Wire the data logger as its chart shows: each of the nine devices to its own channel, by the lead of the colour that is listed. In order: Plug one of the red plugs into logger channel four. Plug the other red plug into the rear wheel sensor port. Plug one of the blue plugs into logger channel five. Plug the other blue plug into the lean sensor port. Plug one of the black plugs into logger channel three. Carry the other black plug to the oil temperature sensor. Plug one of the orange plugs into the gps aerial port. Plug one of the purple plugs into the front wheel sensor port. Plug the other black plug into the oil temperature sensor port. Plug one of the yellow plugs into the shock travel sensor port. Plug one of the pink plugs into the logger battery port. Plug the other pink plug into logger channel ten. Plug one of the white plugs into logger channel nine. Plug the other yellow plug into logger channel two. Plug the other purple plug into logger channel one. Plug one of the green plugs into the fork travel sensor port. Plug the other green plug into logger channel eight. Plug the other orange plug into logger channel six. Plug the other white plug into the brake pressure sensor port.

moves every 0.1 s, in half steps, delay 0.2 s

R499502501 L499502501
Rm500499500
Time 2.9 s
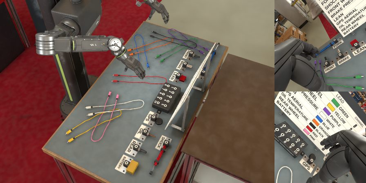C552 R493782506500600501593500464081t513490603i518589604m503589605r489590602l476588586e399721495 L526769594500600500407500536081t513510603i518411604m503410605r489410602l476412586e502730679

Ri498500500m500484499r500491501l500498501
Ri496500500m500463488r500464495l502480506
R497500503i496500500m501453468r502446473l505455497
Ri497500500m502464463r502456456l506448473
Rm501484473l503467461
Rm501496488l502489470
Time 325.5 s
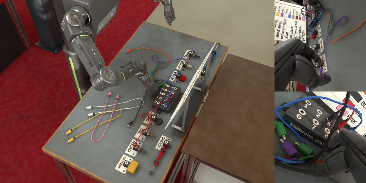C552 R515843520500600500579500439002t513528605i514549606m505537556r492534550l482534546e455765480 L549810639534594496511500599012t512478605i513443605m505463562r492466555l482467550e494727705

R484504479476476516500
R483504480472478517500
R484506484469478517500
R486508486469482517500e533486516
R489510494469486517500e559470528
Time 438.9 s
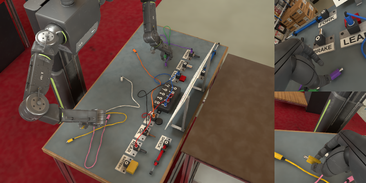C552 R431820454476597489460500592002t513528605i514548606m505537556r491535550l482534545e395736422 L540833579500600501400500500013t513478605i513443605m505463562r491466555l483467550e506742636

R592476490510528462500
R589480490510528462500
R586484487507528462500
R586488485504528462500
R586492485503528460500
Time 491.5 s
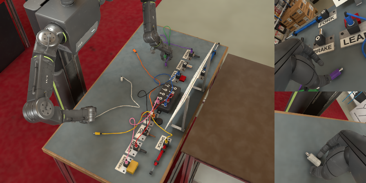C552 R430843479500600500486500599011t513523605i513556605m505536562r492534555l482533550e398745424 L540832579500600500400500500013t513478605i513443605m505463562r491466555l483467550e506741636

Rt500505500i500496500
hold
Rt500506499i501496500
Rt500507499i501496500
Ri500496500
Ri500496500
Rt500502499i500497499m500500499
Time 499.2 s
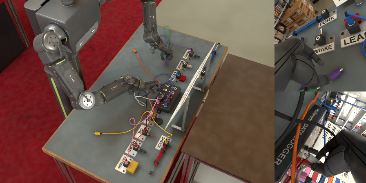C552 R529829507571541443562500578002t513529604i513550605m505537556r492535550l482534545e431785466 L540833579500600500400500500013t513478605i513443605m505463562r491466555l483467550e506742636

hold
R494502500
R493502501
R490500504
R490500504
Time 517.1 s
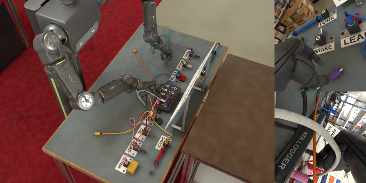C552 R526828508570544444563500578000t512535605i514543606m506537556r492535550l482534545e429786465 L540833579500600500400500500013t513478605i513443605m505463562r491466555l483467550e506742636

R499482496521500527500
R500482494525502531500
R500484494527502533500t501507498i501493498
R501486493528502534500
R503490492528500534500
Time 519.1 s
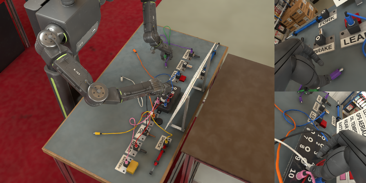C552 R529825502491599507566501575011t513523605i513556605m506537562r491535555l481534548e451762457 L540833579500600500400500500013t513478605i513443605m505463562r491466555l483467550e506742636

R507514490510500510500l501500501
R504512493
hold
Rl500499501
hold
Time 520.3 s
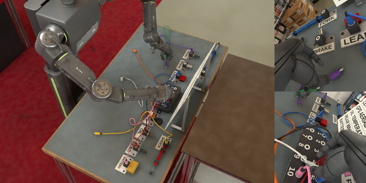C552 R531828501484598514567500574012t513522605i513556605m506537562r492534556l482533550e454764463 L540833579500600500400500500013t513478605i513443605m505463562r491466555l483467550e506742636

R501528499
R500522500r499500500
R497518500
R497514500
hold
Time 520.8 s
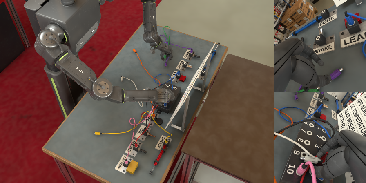C552 R532832500485598515570500572011t513522605i513556605m506536562r492534555l482533550e454765466 L540832579500600500400500500013t513478605i513443605m505463562r491466555l483467550e506742636

hold
Rm499501501
hold
R496510499499500501500
R494506503493498496500m500501502
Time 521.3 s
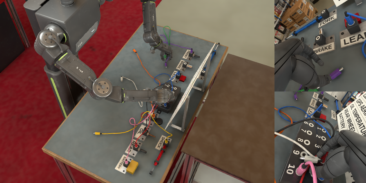C552 R532833500486598515570499571011t513522605i513556605m505536561r491534555l482533550e454765466 L540832579500600500400500500013t513478605i513443605m505463562r491466555l483467550e506742636

R493504507486494489500
R492502508483492486500
R492504508484492484500r501500500
R493506507490494490500
hold
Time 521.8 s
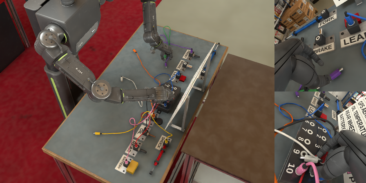C552 R532832501493599507568500573012t513522605i513557606m505537562r491534556l482533550e452765462 L540833579500600500400500500013t513478605i513443605m505463562r491466555l483467550e506742636

Rm500500501r500499500
hold
Rt500504500i500497500
Rt500506500i500495500m500500499
Rt500506500i500494500r499500499
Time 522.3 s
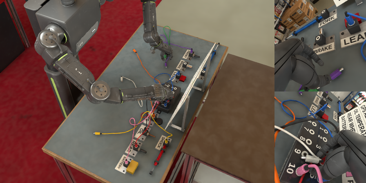C552 R532833501496600504566500575012t513522605i513557606m505537563r492534556l482533550e451765462 L540833579500600500400500500013t513478605i513443605m505463562r491466555l483467550e506742636

Rt500506500i500494500
Rt500505500i501494500
Rt500503499i501496499
Rt500509497i501491497m500500498r500500498l500500498
Rt500510497i501490497m500500497l501500498
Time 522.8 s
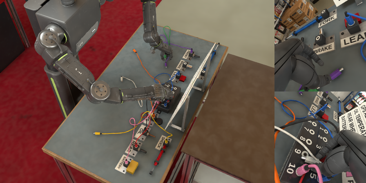C552 R532833501496600504566500575003t513528605i513551606m505537562r491534556l482533550e451765462 L540833579500600500400500500013t513478605i513443605m505463562r491466555l483467550e506742636

Rr500500497
Rm500500497l501500498
Rr500500498
hold
Rm500500498r500500498l500500498
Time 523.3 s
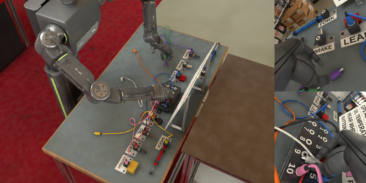C552 R532833501496600504566500575002t512529605i513550606m505537559r492534553l483533548e451765462 L540833579500600500400500500013t513478605i513443605m505463562r491466555l483467550e506742636

hold
R494504500
R493498501499500499500
R492490503496500496500m500500499r500501498l500501499e500486483
R490484504490498490500
R489484506484498484500
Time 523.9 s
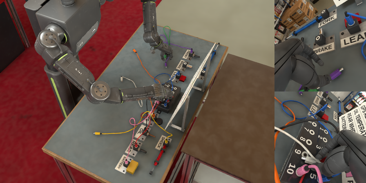C552 R531832502497600503566500575002t512529605i513550606m505537556r492534551l482533545e451765460 L540833579500600500400500500013t513478605i513443605m505463562r491466555l483467550e506742636

R489486508480498477500
R489486511476498470500
R489486511473498467500
R489488511473498467500
R490490510473498467500
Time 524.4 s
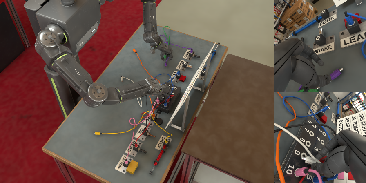C552 R530829503512599489566501575002t512529605i513550606m505537556r492535550l482534545e449762455 L540833579500600500400500500013t513478605i513443605m505463562r491466555l483467550e506742636

R493492510472498466500t501507498i501493498
R492494508472498466500m500500501l500500501
R492496508473498465500r500500501
R493498507473498465500t500508498
R493500507472498463500i501492498
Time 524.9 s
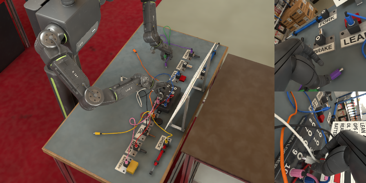C552 R529826504535589470565500576002t513529605i513550606m505537556r492535550l482534545e444766454 L540833579500600500400500500013t513478605i513443605m505463562r491466555l483467550e506742636

R493500507470498465500t500509497i501491497
R492500508470498465500m500500499r500500499
R492502508472498466500e476534521
R492504508473498465500t501509498l500500499
R493504507472500463500
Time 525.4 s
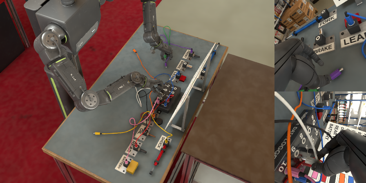C552 R529825506558566453563500577001t512529605i513549606m505537556r492535550l482534546e436777458 L540833579500600500400500500013t513478605i513443605m505463562r491466555l483467550e506742636

R492506508473500465500
R492506508475500469500
R492510506479500473500
R493514501483500480500t501508497i501494498
R494518500490500487500t501508498m500500501l501500501
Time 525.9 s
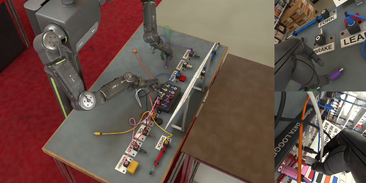C552 R528825507571540442563500578001t512529605i513549606m505537556r492535550l482534545e431784464 L540833579500600500400500500013t513478605i513443605m505463562r491466555l483467550e506742636

Rr500500501e501502504
R497508500497500497500t501507498
hold
hold
hold
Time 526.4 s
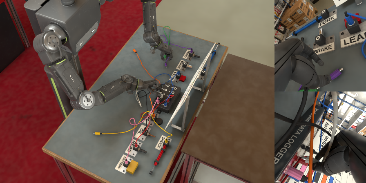C552 R527827507573533441563500578001t512529605i513549606m505537557r492535551l482534546e430786466 L540833579500600500400500500013t513478605i513443605m505463562r491466555l483467550e506742636

R494504500507500493500
R490506501514500486500
R487508504518500482500
R490510504517500480500
R492510503511500486500
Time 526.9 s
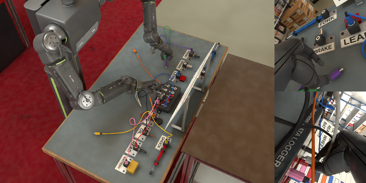C552 R526827508575532443563491577001t512529605i513549606m505537557r492535551l482534546e428787467 L540833579500600500400500500013t513478605i513443605m505463562r491466555l483467550e506742636

R496512501
R497510500
hold
hold
hold
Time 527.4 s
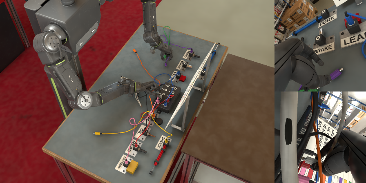C552 R526829508577530444562483577001t512530605i513549606m505537557r492535551l482534546e426789469 L540833579500600500400500500013t513478605i513443605m505463562r491466555l483467550e506742636

R499506499501500501500t501507498i501493498
R500508497t502511497i502489497r500500499
R499512496503500503500t502513496i502487496m500500498r500501498l500501499
R497514494503500503500t503514495i503485495l500500498
R497518494503500503500t503516494i503483493m500500498r500500498l500500498
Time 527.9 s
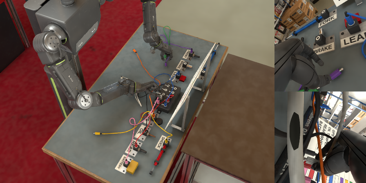C552 R526829508577531444562483577000t511531605i513550606m505537557r492535550l482534546e427789469 L540833579500600500400500500013t513478605i513443605m505463562r491466555l483467550e506742636

R497518494503500503500t504517494i503481493m500500498r500501498l500500498
Rt505517494i503480492
Rm500500498l500501499
hold
hold
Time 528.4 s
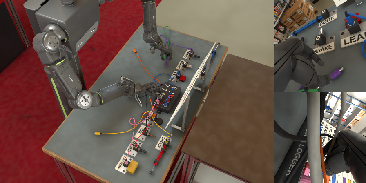C552 R526831508577533445562483576000t508533604i513550606m505538553r492536547l482535543e426789469 L540833580500600500400500500013t513478605i513443605m505463562r491466555l483467550e506742636

R497504494t506514495i503481493m500500501l500500501
R496500496t506505498i502490496m500498503r499499501l501498502
R499498496t505495500i500500498m500499505r500499504l501499504
R500496497t504492501i500504499m500500508r500498505l500498506
R503494497t504492500l500499505
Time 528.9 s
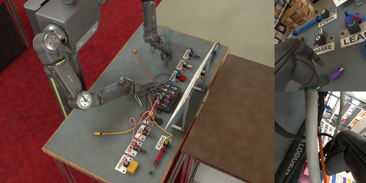C552 R526831508577534445562483576000t510531604i513550606m505536556r492535549l482534545e426789468 L540833579500600500400500500013t513478605i513443605m505463562r491466555l483467550e506742636

R504494499i500504500m500500504
R506498500t501498500i500501500r500500502
R506502500l500500501
Rt499501500r500500502
hold
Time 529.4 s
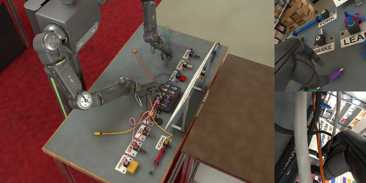C552 R527830507576534445562483576009t513524604i513554605m506536562r492534554l482533550e427788469 L540832579500600500400500500013t513478605i513443605m505463562r491466555l483467550e506742636

hold
Rt500502500i500498500r500500501
Rt500504500i500496500
Rt500504500i500495500
Rt500501500i500495500
Rt500499500i501495500
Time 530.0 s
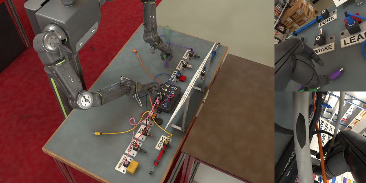C552 R527830507576534445562483576005t513526604i513552605m506536562r492534555l482533550e427788469 L540833579500600500400500500013t513478605i513443605m505463562r491466555l483467550e506742636

Rt500504499i500496499
Rt501510498i502492497m500500498r500500498l500501498
Rt501512497i502491496m500500497l501500498
Rr500500497l501500498
Ri501491497m500500497l501500498
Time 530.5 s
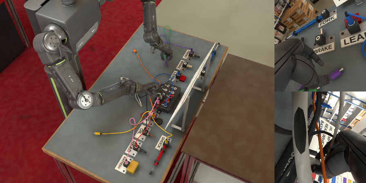C552 R527830507576534445562483576003t512527605i514549605m506536561r492534554l482533549e427788469 L540833579500600500400500500013t513478605i513443605m505463562r491466555l483467550e506742636

Rm500500497r500500498l500500498
Rr500500498l500500498
hold
Rm500500497r500500498l500500498
Rt501512496i501489496r500500498
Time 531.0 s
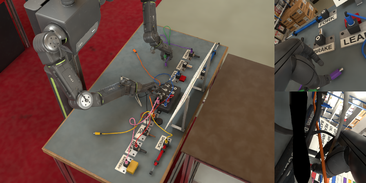C552 R527830507576534445562483576002t512528604i514549605m506536557r492534551l483533546e427788469 L540833579500600500400500500013t513478605i513443605m505463562r491466555l483467550e506742636

R499502499t502518494i503483493r500500498
R499504499501500501500t503521492i504480491m500501499r500501498l500501499
R497508497m500501499
R497512497503500503500m500501499l500501499
R496512496t503514495i503485494r499501499l500501499
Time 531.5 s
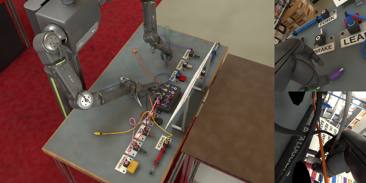C552 R527830507576534445562483576001t512529604i514549605m506537554r492535548l482534544e427788469 L540833579500600500400500500013t513478605i513443605m505463562r491466555l483467550e506742636

R494514497t503516494i503483493
R496516499500500503500t504517493i503481492
Rt505519493i504479491r500501499
R497512500501500501500
hold
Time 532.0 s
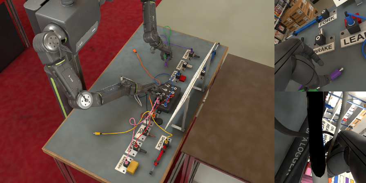C552 R527832507576535445563483576000t508532603i517550606m506538553r491536547l482535543e427788469 L540833579500600500400500500013t513478605i513443605m505463562r491466555l483467550e506742636

Ri503478490
hold
hold
hold
hold
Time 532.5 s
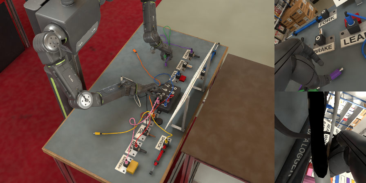C552 R527832507576536445563483576000t506532603i513550606m506538553r491536547l482535543e427789469 L540833579500600500400500500013t513478605i513443605m505463562r491466555l483467550e506742636

R497506497t508518493i504477490
R497504494500500503500i504477489
R499506493501500504500
R499508493i504476489
R499512493
R497514494501500501500
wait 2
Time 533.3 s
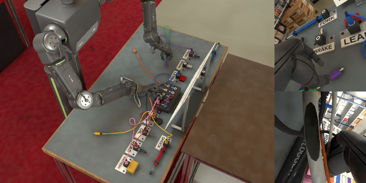C552 R527832507575537446563483576000t506533603i514550606m506538553r491536547l482535543e427788469 L540832580500600500400500500013t513478605i513443605m505463562r491466555l483467550e506742636

hold
hold
R496506499
R497502500500500503500t508512496i502482493m500500502r500500501l500500501
R497496503497500506500t507500500i500495497m500497504r500499503l500499502e509492489
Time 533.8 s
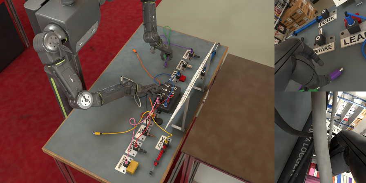C552 R527833507575538446563483576000t506533603i514550606m506538553r491536547l482535543e427788469 L540833579500600500400500500013t513478605i513443605m505463562r491466555l483467550e506742636

R497490503494498511500t507492502i500503500m500499508r500497506l501498506
R497488503490498516500t506492502i500505500r500498507l500499504
R499488504489498520500t504493501i499506500
R497492503489498517500t502496500i500503500l500500501
R499494501491498514500t500499500m499500501r500500501l501499502
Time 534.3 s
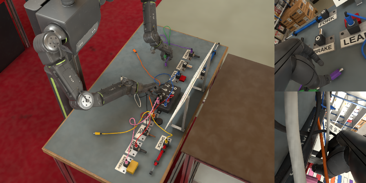C552 R527831507573541445563490577007t512525605i513553606m506536561r492534554l482533548e429786466 L540833579500600500400500500013t513478605i513443605m505463562r491466555l483467550e506742636

R499498501496498510500
Rt499501500i500499500m500500501
hold
Rt500504500i500497500
Rt500506500i500495500
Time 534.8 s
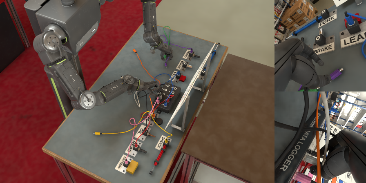C552 R527831508570545444563500578010t513523605i513555605m505537562r492534555l483532550e431785465 L540833579500600500400500500013t513478605i513443605m505463562r491466555l483467550e506742636

Ri500495500
Rt500500499i500495500
Ri501494500
Rt501506498i501495498
Rt501511498i502492497m500500498r500500498l500501499
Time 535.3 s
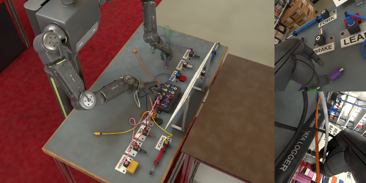C552 R527830508570545444563500578004t513526605i513550606m506537562r492534555l483532550e431785465 L540833579500600500400500500013t513478605i513443605m505463562r491466555l483467550e506742636

Rt501512497i501492496m500500497l500500498
Rr500500497
Rm500500497l501500498
Rr500500498l501500498
Rm500500497r500500498
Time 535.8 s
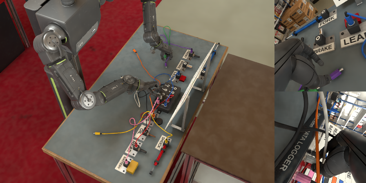C552 R527831508570545444563500578002t513528604i513549605m506537559r492534552l483533547e431785465 L540833579500600500400500500013t513478605i513443605m505463562r491466555l483467550e506742636

Rr500500498l500500498
hold
Rt501512496i502489496m500500498r500500498
R499504499t502519493i503483493m500500498r500501498l500501499
R497504497t503523491i504479490m500500498
R496506496m500500498l500501499
R496508496t503522491m500501498r500501499l500501499
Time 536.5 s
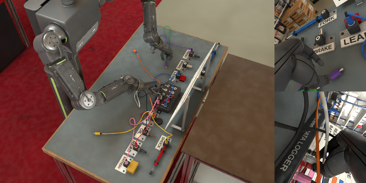C552 R527831508570545444563500578001t512529604i513549605m506537555r492534549l482533545e431785465 L540833579500600500400500500013t513478605i513443605m505463562r491466555l483467550e506742636

R497508494
R497510494r500501499l500501499
R497510494
R499512496
hold
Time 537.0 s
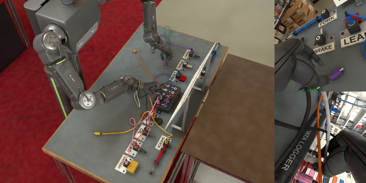C552 R527831507570544444563499578001t511530604i513550605m506538553r492535548l482535543e431785465 L540833580500600500400500500013t513478605i513443605m505463562r491466555l483467550e506742636

hold
hold
R497504497
R500500500t504514495i503485494m500500502r500500501l500500501
Rt503501499i501498498m500499503r500498503l500499503
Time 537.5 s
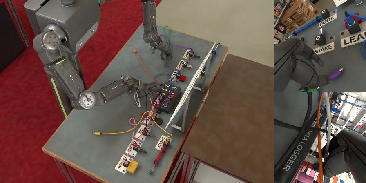C552 R527831507570544444563499578001t511530604i513550605m506538553r492535548l482535543e431785465 L540833579500600500400500500013t513478605i513443605m505463562r491466555l483467550e506742636

Rt501492500i499507500m499499508r500499504l501498506
R493500501t501491500i498509500m500499504r500499504
R487494507t501491501i498509501l500499503
R482484513t500496501i499504501m500500502r500500502
R477474517i500500501r500500502l500500501
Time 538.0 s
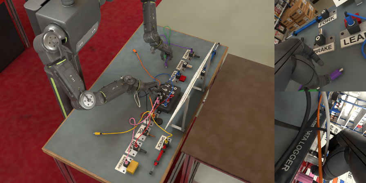C552 R527831508570545444563500578013t513521604i512558605m506537559r492534552l482533549e431785465 L540833579500600500400500500013t513478605i513443605m505463562r491466555l483467550e506742636

R475460520t500501500i500498500
R473450521m500500502r500500502
R473440518
R476438516
R484454510
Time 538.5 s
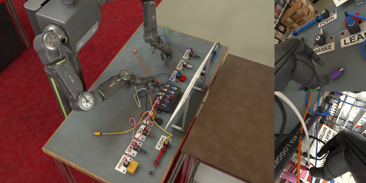C552 R522822512570545444563500578014t513521605i512557606m505536562r492534555l482533550e429784463 L540833579500600500400500500013t513478605i513443605m505463562r491466555l483467550e506742636

hold
hold
hold
hold
R492494500t500502500i500499500
R486486497e500490486
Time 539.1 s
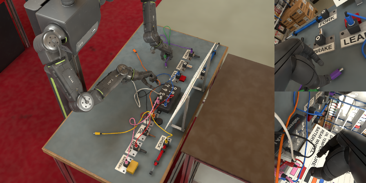C552 R520816513570545444563500578014t513521605i512557606m505536562r492534555l482533550e429784461 L540833579500600500400500500013t513478605i513443605m505463562r491466555l483467550e506742636

R473478490503498503500
R460476480504494507500
R445476470510490513500
R432478460513488518500
R419484448517486523500
